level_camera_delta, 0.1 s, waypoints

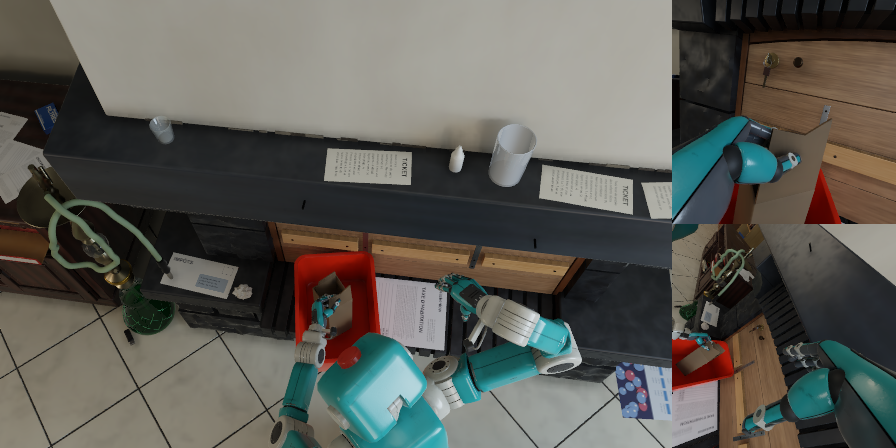R 173 1050 431, -17 96 22, -59 -28 76, 63, tips 10 -8 81, 14 69 82, 3 70 83, -8 70 80, -19 69 68. L -56 1436 600, 73 31 61, 55 26 -80, 0, tips 10 -27 82, 15 -36 83, 2 -34 83, -8 -32 79, -18 -31 72. Camera 1721, -4 87 50, 100 4 0

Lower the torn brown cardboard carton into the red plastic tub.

R500510500499500500500 L500510500500499500500t500482492i498515493m501503499r500503499l499499500
